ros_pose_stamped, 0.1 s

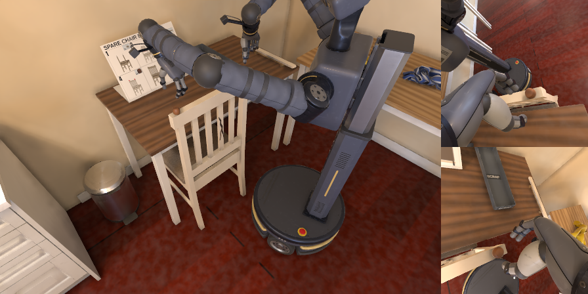R 414 -52 1037, -7 18 -98, 36 -91 -20, 51, tips 15 14 124, 24 80 125, 7 80 125, -10 41 66, -21 39 59. L 562 297 1039, 20 -1 -98, 98 -2 20, 52, tips 15 -14 124, 24 -80 125, 6 -80 125, -10 -41 66, -22 -39 59. Base. Camera -24 945 1641, 34 -58 -74, -88 -48 -2
right_pose: {position: {x: 0.4136, y: -0.0523, z: 1.0372}, orientation: {x: -0.978, y: -0.184, z: 0.018, w: 0.098}}
right_gripper: {position: 0.0512}
right_thumb: {thumb_x: 0.0151, thumb_y: 0.0138, thumb_z: 0.1242}
right_index: {index_x: 0.0236, index_y: 0.0797, index_z: 0.1254}
right_middle: {middle_x: 0.0068, middle_y: 0.0802, middle_z: 0.1253}
right_ring: {ring_x: -0.0101, ring_y: 0.0407, ring_z: 0.0662}
right_little: {little_x: -0.0214, little_y: 0.0390, little_z: 0.0593}
left_pose: {position: {x: 0.5619, y: 0.2970, z: 1.0391}, orientation: {x: 0.711, y: 0.696, z: 0.070, w: 0.072}}
left_gripper: {position: 0.0516}
left_thumb: {thumb_x: 0.0151, thumb_y: -0.0137, thumb_z: 0.1242}
left_index: {index_x: 0.0238, index_y: -0.0802, index_z: 0.1252}
left_middle: {middle_x: 0.0059, middle_y: -0.0802, middle_z: 0.1253}
left_ring: {ring_x: -0.0097, ring_y: -0.0405, ring_z: 0.0664}
left_little: {little_x: -0.0216, little_y: -0.0391, little_z: 0.0594}
base: {forward: 0.0000, left: 0.0000, turn_left: 0.000}

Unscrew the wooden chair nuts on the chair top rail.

right_pose: {position: {x: 0.4145, y: -0.0531, z: 1.0369}, orientation: {x: -0.978, y: -0.185, z: 0.019, w: 0.099}}
right_gripper: {position: 0.0515}
right_thumb: {thumb_x: 0.0151, thumb_y: 0.0129, thumb_z: 0.1243}
right_index: {index_x: 0.0236, index_y: 0.0799, index_z: 0.1254}
right_middle: {middle_x: 0.0068, middle_y: 0.0802, middle_z: 0.1254}
right_ring: {ring_x: -0.0103, ring_y: 0.0402, ring_z: 0.0661}
right_little: {little_x: -0.0210, little_y: 0.0389, little_z: 0.0596}
left_pose: {position: {x: 0.5624, y: 0.2964, z: 1.0390}, orientation: {x: 0.711, y: 0.696, z: 0.070, w: 0.072}}
left_gripper: {position: 0.0518}
left_thumb: {thumb_x: 0.0152, thumb_y: -0.0129, thumb_z: 0.1243}
left_index: {index_x: 0.0238, index_y: -0.0801, index_z: 0.1253}
left_middle: {middle_x: 0.0059, middle_y: -0.0803, middle_z: 0.1254}
left_ring: {ring_x: -0.0097, ring_y: -0.0406, ring_z: 0.0665}
left_little: {little_x: -0.0214, little_y: -0.0391, little_z: 0.0602}
base: {forward: 0.0059, left: 0.0001, turn_left: 0.046}
